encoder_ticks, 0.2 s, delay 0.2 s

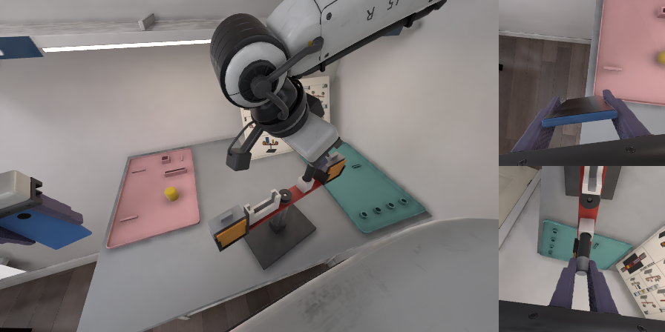R joints 142 29 -120 127 -64 105 -16, 322 -274 1123, 6 -64 -76, 100 8 1, 18. L joints 92 62 -83 115 -98 90 -120, 468 285 1012, 24 3 -97, 13 -99 0, 71. Torso joints 391. Base. Head -25 45. Camera 144 -34 1362, 64 -30 -71, -42 -91 0
3660,2382,683,3496,1314,3246,1867,18,3096,2750,1099,3357,936,3076,686,71,391,0,0,2048,1765,2560

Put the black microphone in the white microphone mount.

3659,2377,686,3494,1318,3247,1869,0,3096,2751,1099,3357,937,3077,687,61,391,0,0,2048,1765,2560
